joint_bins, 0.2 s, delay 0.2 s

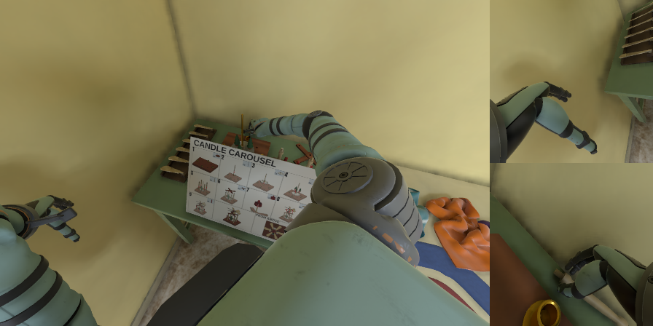R joints 48 63 -78 55 26 -29 118, 579 -563 20, 31 -2 -95, 70 -67 24, 26, tips 12 20 105, 20 59 105, 5 59 105. L joints 31 0 -5 128 65 -160 81, 441 154 227, 0 0 -100, -100 0 0, 81, tips 13 10 103, 18 -89 104, 3 -90 105. Torso joints 304. Base. Head -41 49. Camera 86 -54 627, 44 -43 -78, -66 -75 4

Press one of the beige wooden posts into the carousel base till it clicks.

128 128 128 128 128 128 128 56 128 132 128 128 124 128 128 124 128 128 128 128 128 128 128 128 255 128 128 128 128 128 128 128 128 128 128 128 128 128 128 128
